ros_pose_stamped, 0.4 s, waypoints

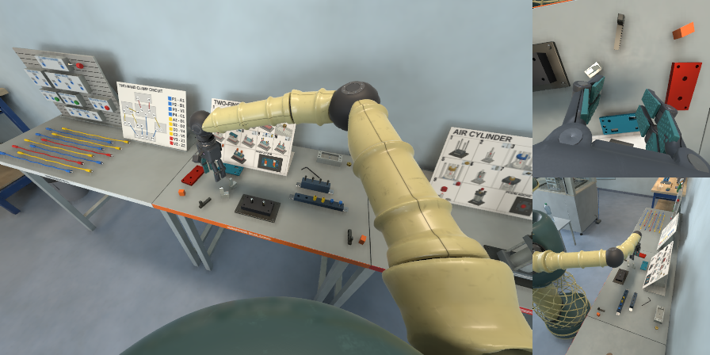R 786 142 96, 0 -1 -100, 74 67 -1, 64. Base. Head -6 45. Camera 131 -9 705, 70 -7 -71, -11 -99 0
pose: {position: {x: 0.7864, y: 0.1420, z: 0.0961}, orientation: {x: -0.407, y: -0.913, z: 0.003, w: 0.001}}
gripper: {position: 0.0638}
base: {forward: 0.0000, left: 0.0000, turn_left: 0.000}
head: {pan: -0.105, tilt: 0.790}

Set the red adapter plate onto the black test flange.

pose: {position: {x: 0.8623, y: 0.2440, z: 0.0609}, orientation: {x: -0.284, y: -0.959, z: -0.002, w: -0.002}}
gripper: {position: 0.0793}
base: {forward: 0.0001, left: 0.0000, turn_left: 0.000}
